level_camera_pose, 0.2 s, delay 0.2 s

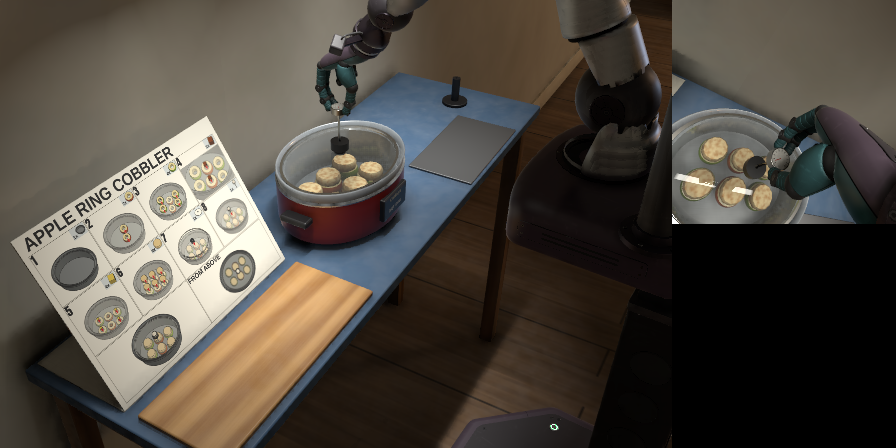R -5 655 1268, 3 100 -1, -73 2 68, 23, tips 16 27 124, 23 65 125, 7 64 125, -10 43 56, -22 42 51. Base. Camera 890, -1 59 81, 100 2 0
R499664567503600499427502568023t500500500i500500500m500500500r500500500l500500500 B500500500

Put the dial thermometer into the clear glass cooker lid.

R499667567502600499427502568008t501510497i499495498m500495499
